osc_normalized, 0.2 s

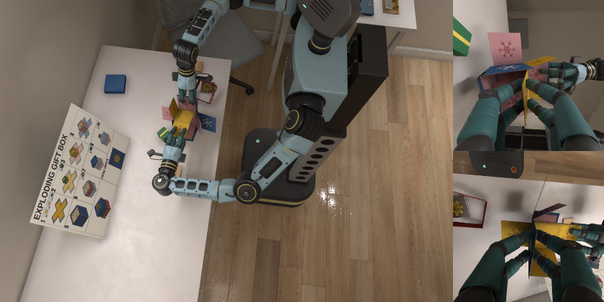R 468 68 986, -1 26 -97, -2 96 26, 0, tips 19 2 129, 19 14 130, -19 9 131, -19 -3 129. L 486 185 950, -8 -100 -5, 0 -5 100, 0, tips 19 2 129, 19 -10 130, -19 -8 130, -19 4 129. Base. Camera 270 706 2118, 2 -37 -93, -99 -12 2

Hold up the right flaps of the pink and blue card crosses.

[0.000, 0.000, 0.000, 0.000, 0.000, 0.000, 1.00, 0.000, 0.000, 0.000, 0.000, 0.000, 0.000, 0.000, 0.000, 0.000, 0.000, 0.000, 0.000, -0.007, -0.024, -0.007, 0.000, 0.000, 0.000, 1.00, 0.000, 0.000, 0.000, 0.000, 0.000, 0.000, 0.000, 0.000, 0.000, 0.000, 0.000, 0.000, 0.000, 0.000, 0.000]
